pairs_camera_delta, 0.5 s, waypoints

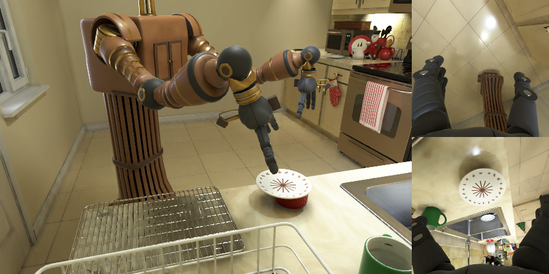R 163 35 696, 43 83 35, 12 -44 89, 126, tips 0 -102 125, 23 102 129, 0 102 129, -23 102 129. L 432 -119 1247, 2 92 39, -53 34 -77, 126, tips 0 76 145, 23 -74 147, 0 -74 147, -23 -74 147. Camera 1377, -2 -92 -39

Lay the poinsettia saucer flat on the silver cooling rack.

R: position x=+9 y=+15 z=+8 rotation rx=-0.4 ry=-1.4 rz=+1.4 thumb thumb_x=+0 thumb_y=+2 thumb_z=+1 index index_x=+0 index_y=-2 index_z=+1 middle middle_x=+0 middle_y=-2 middle_z=+1 ring ring_x=+0 ring_y=-2 ring_z=+1 | L: position x=-1 y=+0 z=-2 rotation rx=+0.0 ry=+0.1 rz=+0.0
